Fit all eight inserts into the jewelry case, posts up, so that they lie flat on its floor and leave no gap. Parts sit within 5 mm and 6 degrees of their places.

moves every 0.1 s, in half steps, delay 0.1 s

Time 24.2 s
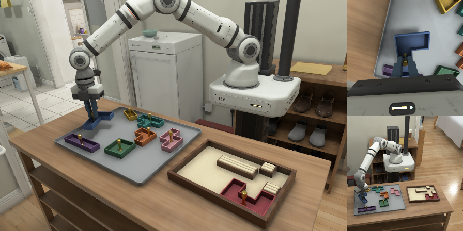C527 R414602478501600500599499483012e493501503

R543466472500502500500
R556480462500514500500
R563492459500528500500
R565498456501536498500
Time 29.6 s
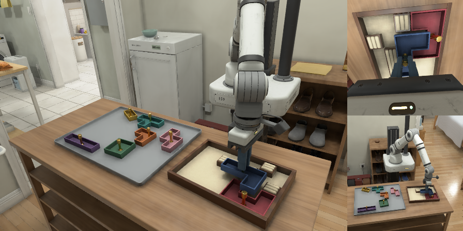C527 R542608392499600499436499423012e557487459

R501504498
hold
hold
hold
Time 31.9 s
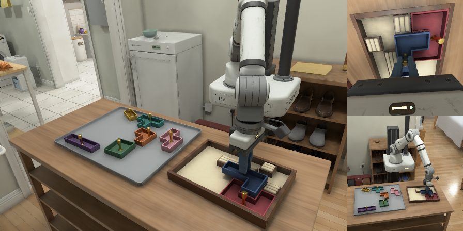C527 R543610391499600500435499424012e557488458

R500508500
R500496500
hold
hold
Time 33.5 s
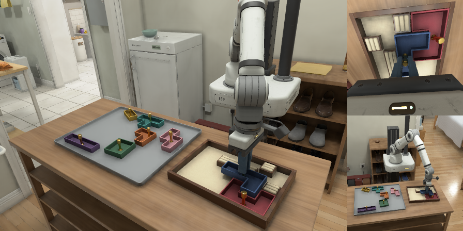C527 R543611392499600499435499424012e557488458

R500502500
R500504500
R500504500
R500506500
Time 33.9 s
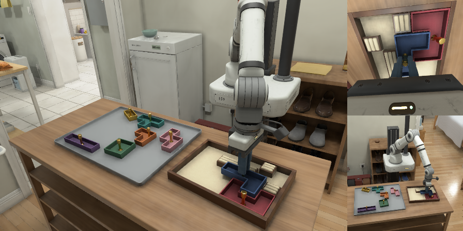C527 R543612392499600500435499424012e557489458

R500506500
R500506500
R500504500
R500504500
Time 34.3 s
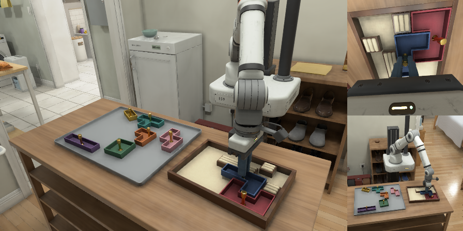C527 R543613392499600500435499424012e557489457

R502506501
hold
R500504500
hold
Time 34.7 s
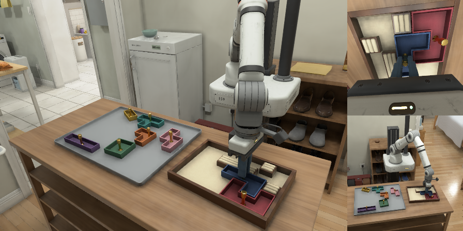C527 R543614392499600499435499424012e557490457

R500502500
R500502500
hold
hold
hold
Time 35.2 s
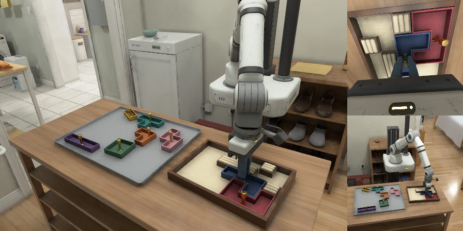C527 R543615391499600499435499424012e556490456

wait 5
R502500501
hold
R503500500
R503500500
hold
R502500501
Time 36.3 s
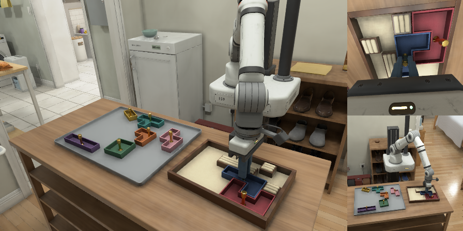C527 R543615391499600499435499424012e557490456

hold
hold
R502500501500500500520
hold
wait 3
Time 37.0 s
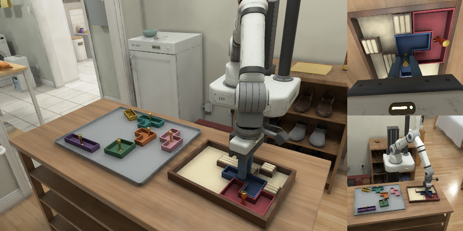C527 R543615392499600499435499424031e557490456

hold
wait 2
R500490500
R500480500
R500470500
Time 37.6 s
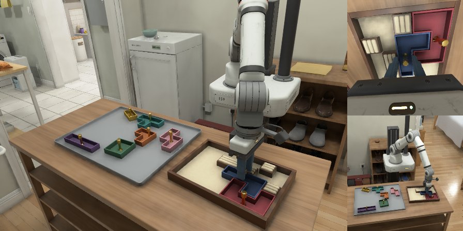C527 R543613391499600499435499424032e557490457

R500462500
R497452500
R491446506500498500500
R471448516500484500500
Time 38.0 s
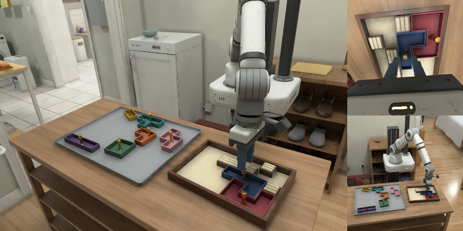C527 R543605392499600499436499424032e558486460

R450460527500470500500
R435478534500464500500
R430492537500462500500
R429500539501462498500
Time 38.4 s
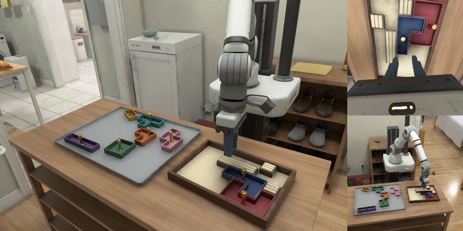C527 R532598397499600499453498412032e554481467

R429500539500462500500
R427498538502462501500
R427498538502460501500
R425498537500462500500
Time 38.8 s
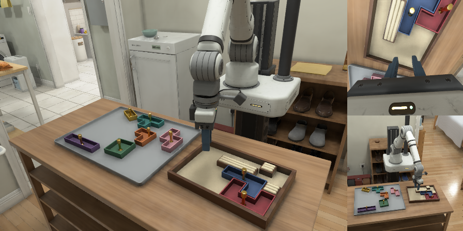C527 R517598405500600499479499402032e547480471

R427500538500462500500
R429500539500462500500
R429500539502462501500
R429500539502462501500
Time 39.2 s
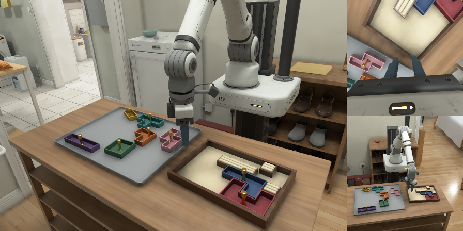C527 R499598414501600499511499401032e537480475

R427500538499462502500
R425500537499462502500
R425500537502462501500
R428500536502460501500
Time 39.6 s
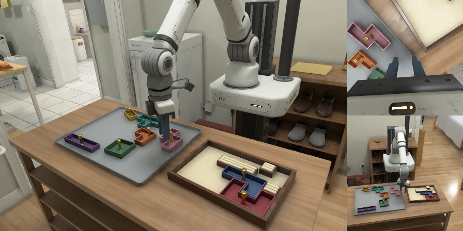C527 R485598421501600499535499406032e532481478

R430500537500460500500
R430498540500462500500
R429500539500462500500
R427502538502462501500
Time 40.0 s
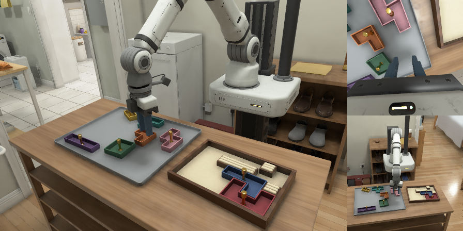C527 R468598430501600499563499422032e522484482

R427500538500462503500
R429500539499462502500
R430502537500464500500
R438512533500474500500
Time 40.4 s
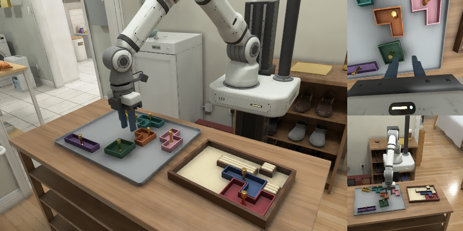C527 R455598437501600499580499440032e517487485

R450524527502484501500
R468532516
R484534508
R494530501499500502500
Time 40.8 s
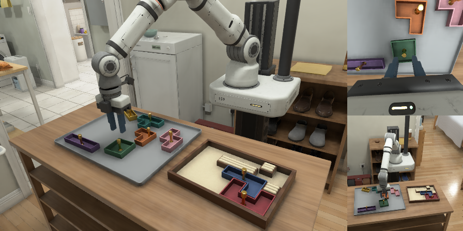C527 R445604442501600500585499448032e509493486

R500522500
R502512501
hold
hold
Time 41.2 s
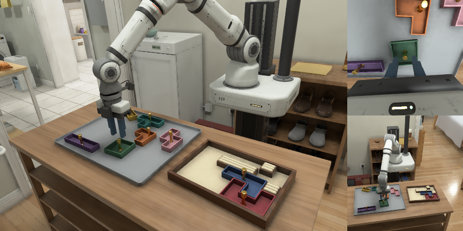C527 R445607442500600500586500448032e508494485

hold
R498508499
R497520498
R497528498
R498528499
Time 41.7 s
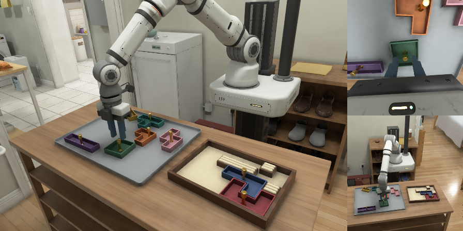C527 R445611442500600500586499448032e506496484

R500526500
R502524501501498498500
R500514500
R500504500500500500500
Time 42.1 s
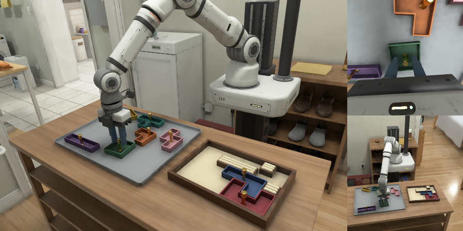C527 R445616442501600500586499449032e505499483

hold
hold
R500500500500500500474
hold
hold
